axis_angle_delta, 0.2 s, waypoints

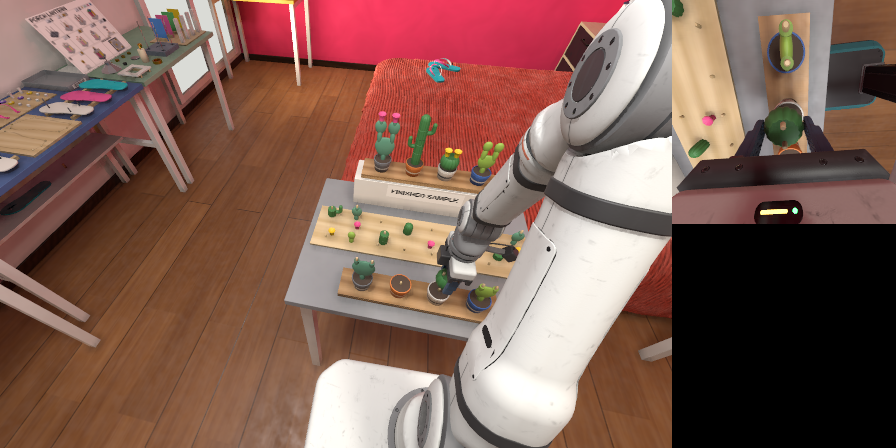R 398 -50 107, 1 -1 -100, -100 2 -1, 54. Base. Camera -2 163 752, 63 10 -77, 16 -99 0

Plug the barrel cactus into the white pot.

position: -0.8 0.6 -0.8; rotation: 0.43 0.90 -0.06 0.3; gripper: 4.7
base: 0.0 0.0 0.0
